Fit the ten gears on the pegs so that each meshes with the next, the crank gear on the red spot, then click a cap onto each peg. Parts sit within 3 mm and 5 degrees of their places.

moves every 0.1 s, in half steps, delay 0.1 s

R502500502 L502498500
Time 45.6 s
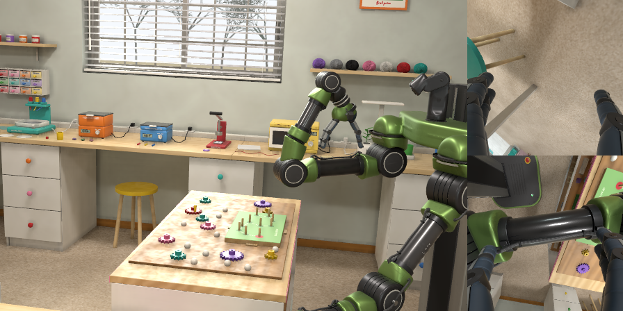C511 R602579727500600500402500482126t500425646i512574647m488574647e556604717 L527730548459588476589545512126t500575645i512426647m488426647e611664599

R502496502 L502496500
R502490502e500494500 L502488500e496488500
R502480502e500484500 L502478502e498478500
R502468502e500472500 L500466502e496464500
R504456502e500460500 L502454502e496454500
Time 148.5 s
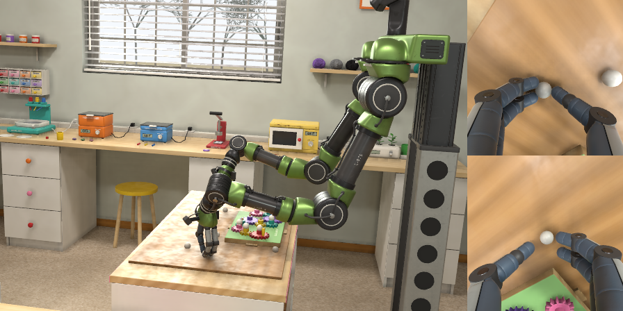C511 R498653779500600499564500577028t500477646i512522646m488522647e590612763 L484660659500600500450500587015t500516645i512484646m488484646e578616641

L523470540t500495498i500504499m500504499
L533456561t500488495i500508497m500509497
L543444584t500483492i500512495m500513495
L551434599500502500500t500485493
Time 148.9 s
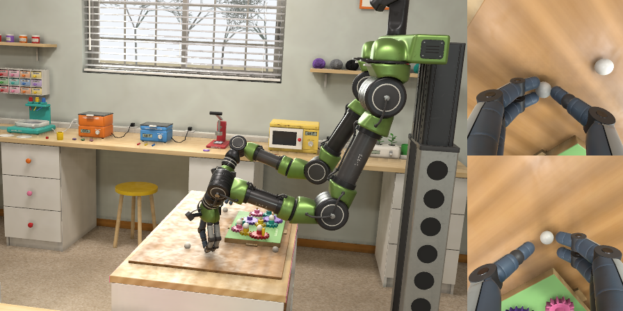C511 R498653779500600500564500577028t500477646i512522646m488522647e590612763 L486657664500600500450500586012t500514645i512485647m488486646e580617643

L557430609t500486494i500514495m500512495
L558428614
L558436616500502500500
L560446616
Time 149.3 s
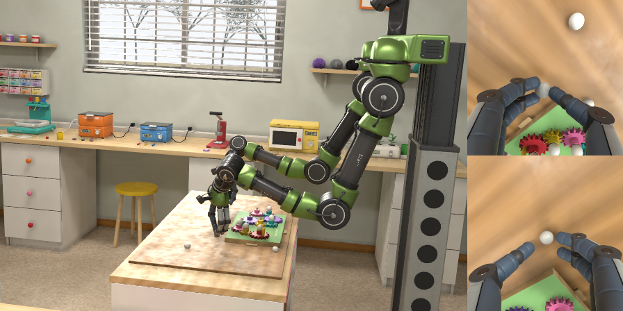C511 R498653779500600499564500577028t500477646i512522646m488522647e590612763 L494647680500600500450500587010t500513644i512485646m488486646e583618647

L560460616502502500500
L560474616502502500500
L558490614502504500500
L558504614
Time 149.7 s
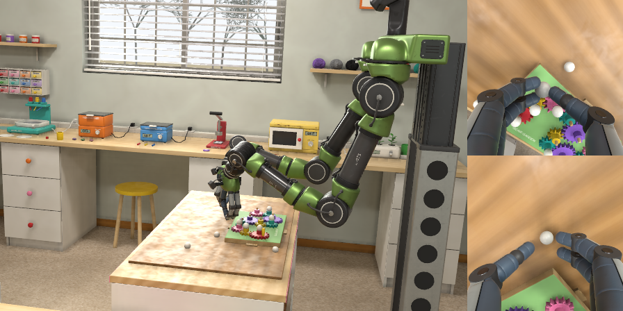C511 R498653779500600499564500577028t500477646i512522646m488522647e590612763 L502640697500600500451500587010t500513644i512486646m488487646e585618651

L555518605
L550530595
L541534576500498500500
L531532559
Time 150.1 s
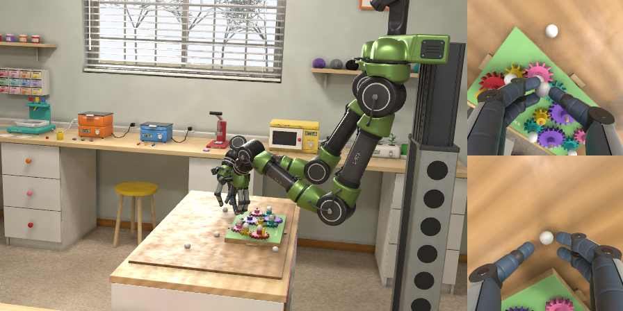C511 R498653779500600499564501577028t500477646i512522646m488522647e590612763 L511641714500600500452500588010t500513644i512486646m488487646e587618655

L521522538500496500500
L514514523502496500500
L509506513502496500500
L506504505
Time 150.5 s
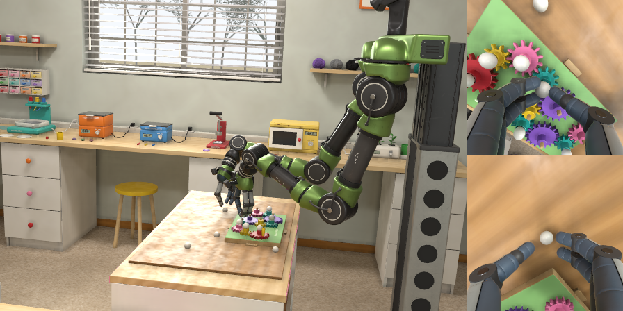C511 R498653779500600499564501577028t500477646i512522646m488522647e590612763 L514646722500600499451500587010t500513644i512486646m488487646e588618657

hold
Lt500487495i500514494
hold
hold
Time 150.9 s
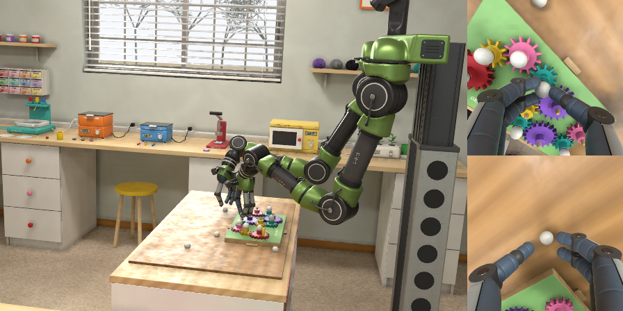C511 R498653779500600499564501577028t500477646i512522646m488522647e590612763 L515646723500600500450500587010t500513644i512486646m488487646e589618657

L500502498
L500508498
L502512498
L502514498
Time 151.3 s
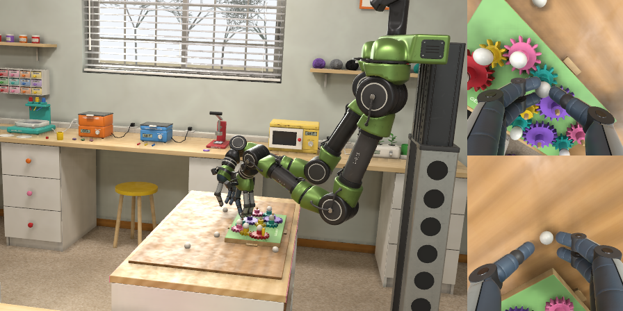C511 R498653779500600499564501577028t500477646i512522646m488522647e590612763 L515647723500600500450500587010t500513644i512486646m488487646e589618657

L502514498
L502514498
L500514500
L500512500
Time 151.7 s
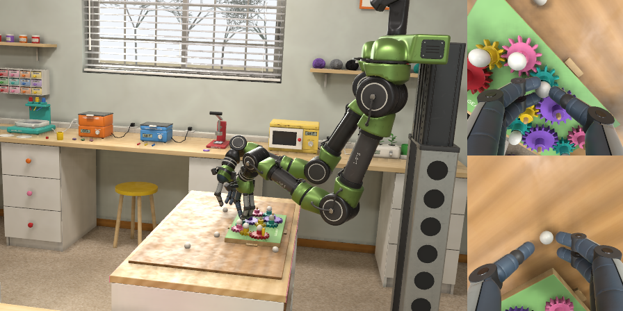C511 R498653779500600499564501577028t500477646i512522646m488522647e590612763 L515649722500600500450500587010t500513644i512486646m488487646e589618656

L502512498
Lt500487494i500510496m500509497
L502500498m500509497
L502492498
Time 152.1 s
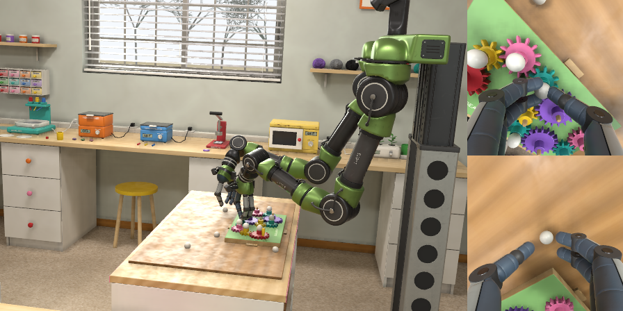C511 R498653779500600499564501577028t500477646i512522646m488522647e590612763 L515650722500600500450500587004t500510643i512489645m488489645e590618656

L502492498
hold
hold
hold
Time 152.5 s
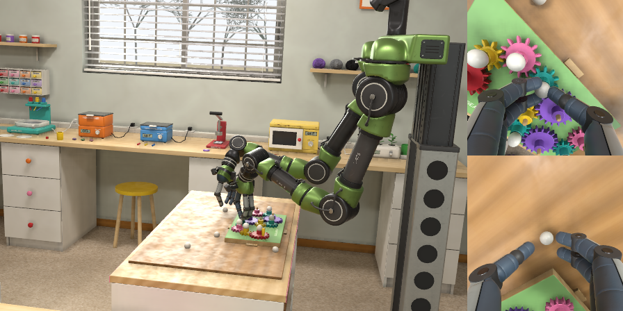C511 R498654779500600499564501577028t500477646i512522646m488522647e590612763 L515649722500600500450500587006t500511643i512487645m488488645e589618656

hold
Lt500490496i500509497m500508497
L502500498t500496499i500503499m500503499
Lt500500499i500500499m500499500
L502498498t500501500i500498500m500498500
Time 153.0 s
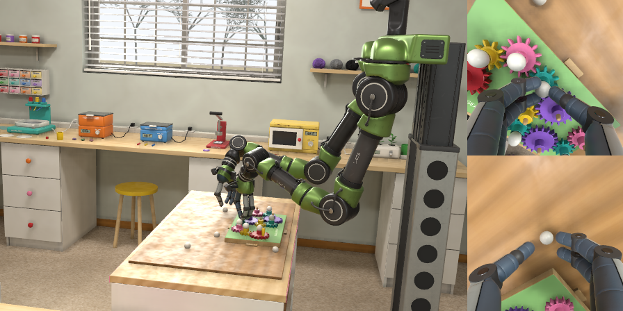C511 R498653779500600499564501577028t500477646i512522646m488522647e590612763 L515649722500600500450500587011t500514645i512486646m488487646e589618656

L502492498t500502500i500497500m500497500
L500484498t500503500i500496500m500496500
L495474493500506500500t500507500i500494500m500493500
L485466487500512500500
L468468473500520500500t500505501
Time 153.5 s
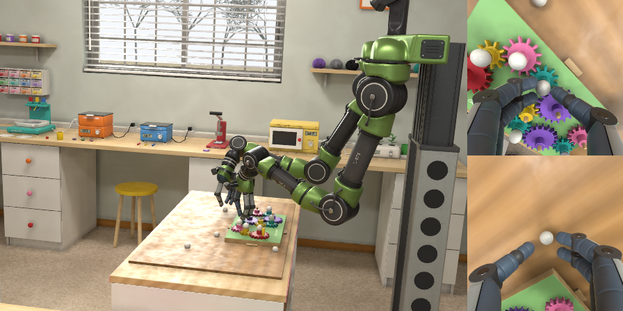C511 R498653779500600499564501577028t500477646i512522646m488522647e590612763 L515647722500600500450500587019t500518645i512481646m488482646e589618657

L449476459500526500500
L433488444500532500500
L419502435500536500500
L418516432500536500500
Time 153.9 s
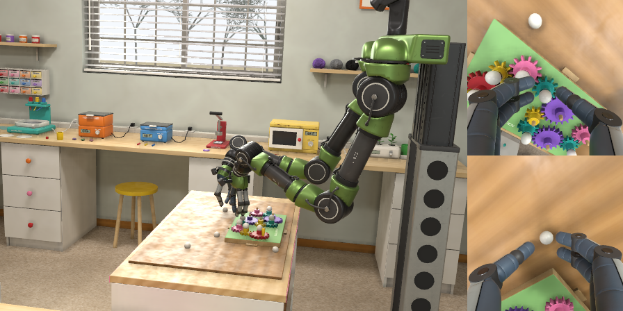C511 R498653779500600499564501577028t500477646i512522646m488522647e590612763 L508644718500600500461500592027t500523645i512478646m488478646e584617657

L423528437500536500500
L438536448500534500500
L453540460500532500500
L468536473502526500500
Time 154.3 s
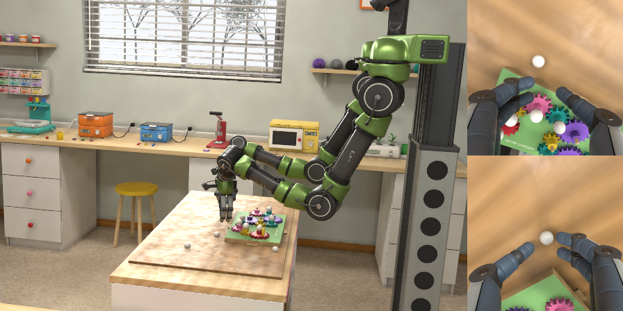C511 R498653779500600499564501577028t500477646i512522646m488522647e590612763 L496647708500600500479500598027t500523645i512478646m488478646e576614656

L481530484502522500500
L491520491
L496512496500508502500
L500508496
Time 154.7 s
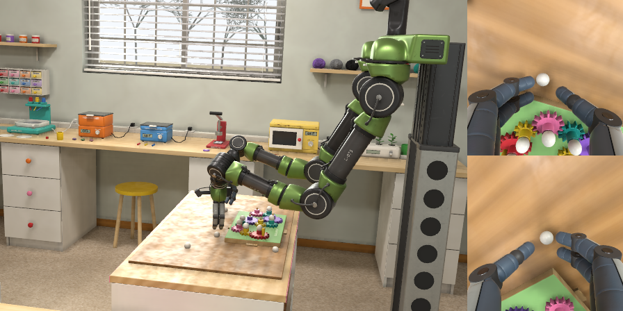C511 R498653779500600499564501577028t500477646i512522646m488522647e590612763 L492652705500600500492500600028t500523645i512478646m488478646e572613655

L502504498
hold
hold
hold
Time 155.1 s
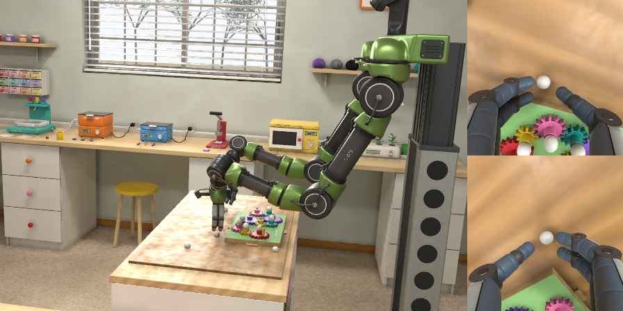C511 R498653779500600499564501577028t500477646i512522646m488522647e590612763 L492653705500600500493500600028t500523645i512478646m488478646e573613655

L502502498
L502508498
L502516498
L502524498
L500526500
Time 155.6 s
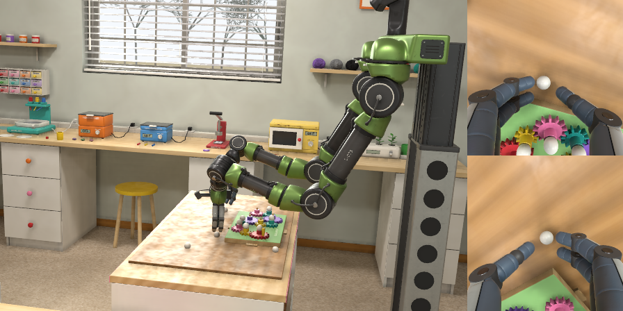C511 R498653779500600499564501577028t500477646i512522646m488522647e590612763 L492655705500600500493500600028t500523645i512478646m488478646e573613655

L500526500
L502520500
L502514498
hold
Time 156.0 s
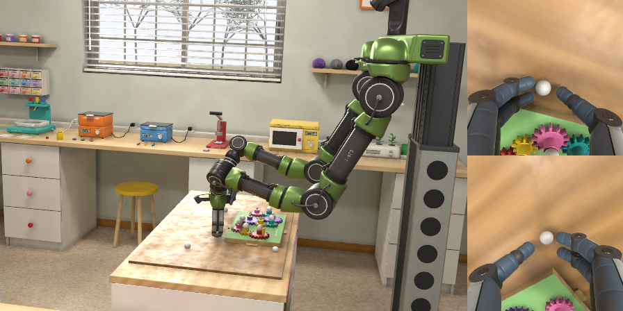C511 R498653779500600499564501577028t500477646i512522646m488522647e590612763 L492659705500600500493500600028t500523645i512478646m488478646e573613655

hold
hold
hold
R502502498 L502500500t500495500i500504500m500504500
R502508498 L502502500
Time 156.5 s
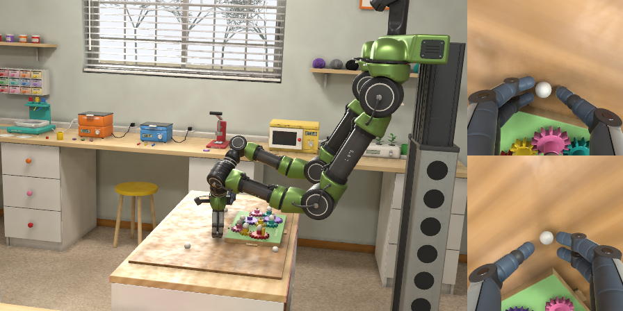C511 R498653779500600499564501577028t500477646i512522646m488522647e590612763 L492660704500600500493500600028t500523645i512478646m488478646e574613655

R502516498 Lt500495500
R502524498 Lt500495500i500504500m500504500
R502526500 Lt500495500m500504500
R502526500 L500498498t500495500i500504500m500504500
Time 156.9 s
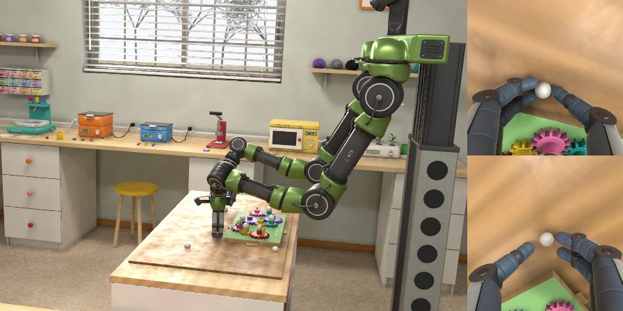C511 R498655779500600499564501577028t500477646i512522646m488522647e590613763 L492660705500600500493500600017t500517645i512482646m488483646e574613655

R500520500 L500492498t500500499i500504500m500499500
R502514498 L502484500t500496498i500502499m500502499
R502508498 L509470507500498500500t500489495i500506497m500508497
L519456516t500485494i500509496m500512496
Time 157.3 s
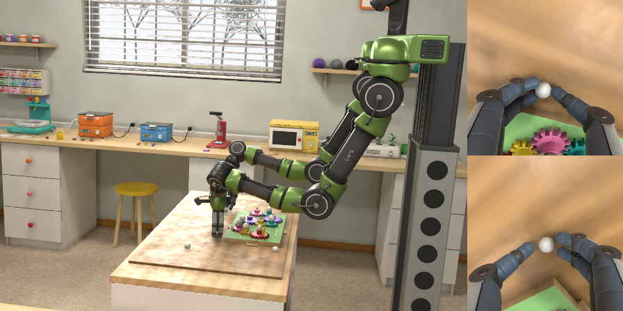C511 R498659779500600499564501577028t500477646i512522646m488522647e591613763 L492660705500600500493500600015t500516646i512484647m488483647e573613655

L535442533t500489496i500507498m500509497
L554434551i500508497m500509497
L572430569500502498500
L585430582m500510497
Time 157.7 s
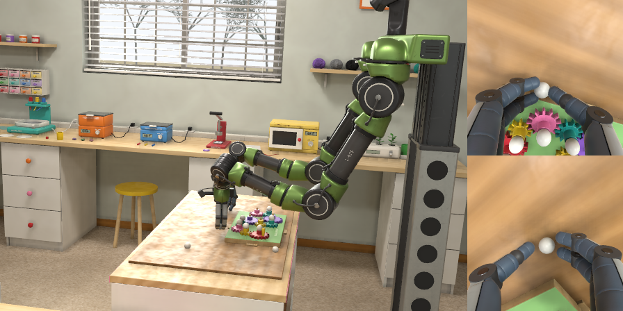C511 R498660779500600499564501577028t500477646i512522646m488522647e591613763 L496652709499600500492500600011t500512644i512485646m488485646e575614656

L593442588500504498500m500510496
L594458593500504500500t500489495i500509497m500511496
L591482588t500488495
L583504580i500510497m500511496
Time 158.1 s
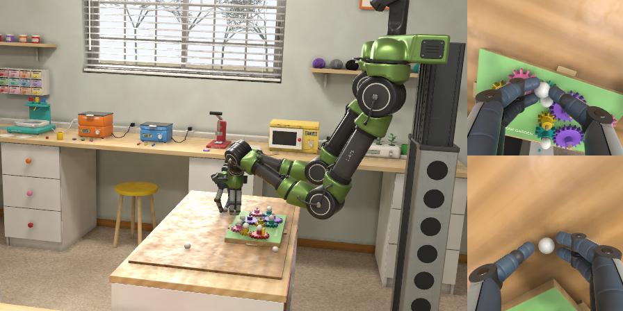C511 R499660779500600499564501577028t500477646i512522646m488522647e591613763 L509643722500600500494500600010t500513644i512485646m488485646e579615660

L569518564
R500498498 L552524547t500487494i500510496m500512495
L535520531500498500500i500511496
L521514518500496500500
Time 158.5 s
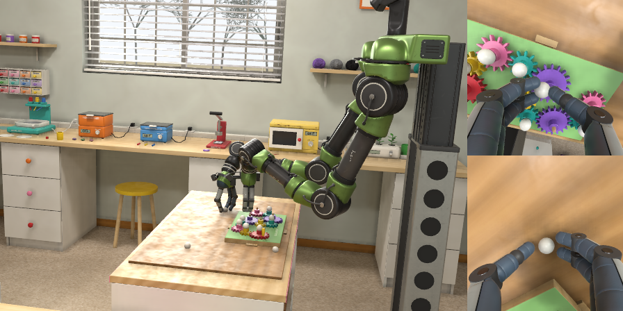C511 R498660779500600499564501577028t500477646i512522646m488522647e591613763 L520644733500600500495500600010t500512644i512485646m488485646e584616662

L511508509
L506504503502498500500t500486494m500513495
L504500500
hold
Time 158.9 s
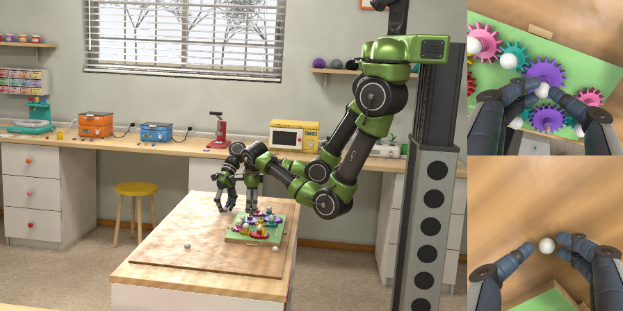C511 R498660779500600499564501577028t500477646i512522646m488522647e591613763 L522646735500600499493501600010t500512644i512485646m488485646e585616663

hold
hold
L502504498
L502508500
L502514500
